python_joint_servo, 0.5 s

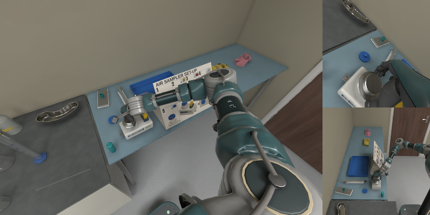R joints 74 46 -102 101 37 -51 69, 571 -122 932, -1 -1 -100, 99 16 -1, 67, tips 15 5 124, 24 88 126, 6 88 125, -10 40 66, -21 40 59. Torso joints 815. Base. Camera 119 -46 1533, 55 -35 -76, -53 -85 0
arm.servo_j([1.299, 0.803, -1.778, 1.770, 0.651, -0.889, 1.202])
arm.gripper.move(0.067)
arm.move_thumb(0.015, 0.005, 0.124)
arm.move_index(0.024, 0.088, 0.126)
arm.move_middle(0.006, 0.088, 0.125)
arm.move_ring(-0.010, 0.040, 0.066)
arm.move_little(-0.021, 0.040, 0.059)
torso.move(0.815)
base.move(0.000, 0.000, 0.000)

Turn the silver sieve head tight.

arm.servo_j([1.529, 0.795, -2.080, 1.612, 1.447, -0.387, 0.094])
arm.move_thumb(0.015, 0.006, 0.124)
arm.move_index(0.024, 0.087, 0.126)
arm.move_little(-0.022, 0.039, 0.059)
